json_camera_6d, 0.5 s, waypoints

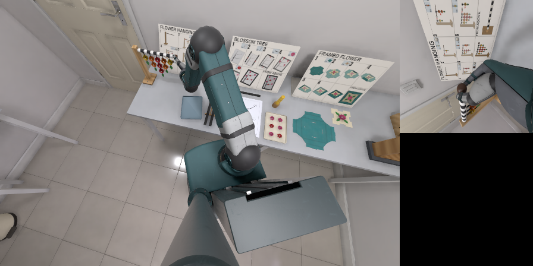R -147 -457 812, -61 -78 -11, 13 -24 96, 10, tips 15 28 124, 15 61 126, 7 45 64. Base. Camera 836, 0 -36 -93
{"arm": {"position": [-0.147, -0.457, 0.812], "rotation": [0.779, -0.577, -0.245, 0.127, -0.238, 0.963], "gripper": 0.010, "thumb": [0.015, 0.028, 0.124], "index": [0.015, 0.061, 0.126], "middle": [0.007, 0.045, 0.064]}, "base": [0.000, 0.000, 0.000]}

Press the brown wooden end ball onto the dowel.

{"arm": {"position": [-0.150, -0.459, 0.814], "rotation": [0.785, -0.565, -0.253, 0.138, -0.239, 0.961], "gripper": 0.000, "thumb": [0.016, 0.036, 0.123], "index": [0.016, 0.054, 0.124], "middle": [0.007, 0.045, 0.064]}, "base": [0.000, 0.000, -0.001]}
